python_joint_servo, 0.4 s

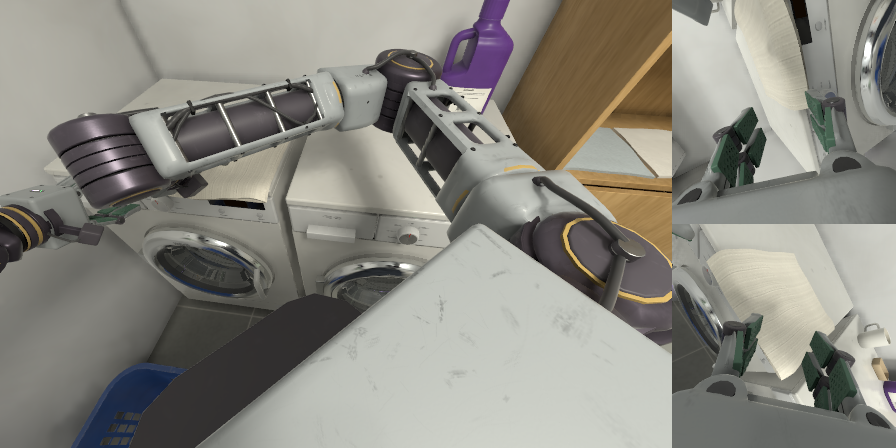R joints 92 29 -85 121 45 -115 74, 546 -79 116, 70 -36 -62, -10 -91 41, 63. L joints 66 58 -70 119 55 -33 -64, 628 71 76, 65 -64 -41, -30 29 -91, 63. Torso joints 192. Camera 86 -45 423, 50 -38 -78, -61 -79 0
right.servo_j([1.601, 0.502, -1.483, 2.106, 0.786, -2.011, 1.300])
right.gripper.move(0.063)
left.servo_j([1.156, 1.016, -1.223, 2.080, 0.962, -0.570, -1.117])
left.gripper.move(0.063)
torso.move(0.192)

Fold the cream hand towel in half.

right.servo_j([1.812, 0.431, -1.713, 2.110, 0.978, -2.008, 1.234])
left.servo_j([1.154, 1.016, -1.224, 2.079, 0.960, -0.568, -1.116])
torso.move(0.193)
